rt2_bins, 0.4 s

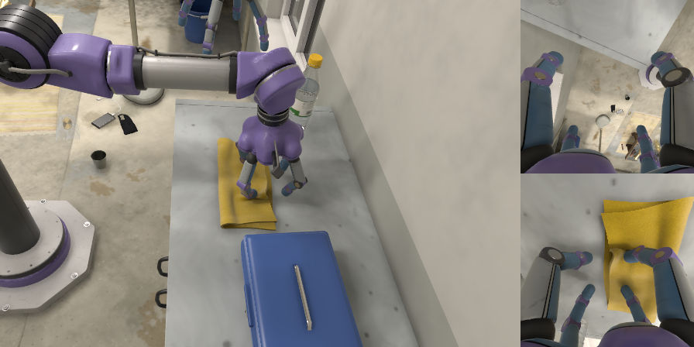R 825 -343 928, 14 -2 -99, -65 75 -10, 83, tips 0 -50 179, 53 1 178, 0 53 179, -50 0 179. L 737 19 1071, 0 0 -100, -41 -91 0, 195, tips 0 110 179, 110 0 179, 0 -110 179, -110 0 179. Camera 630 -854 1554, 21 63 -75, 98 -14 16

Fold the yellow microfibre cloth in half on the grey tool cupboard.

0 131 128 129 127 125 128 124 128 123 128 134 127 128 128 133 128 122 128 128 128 128 128 128 128 128 0 128 128 128 128 128 128 128 128 128 128 128 128
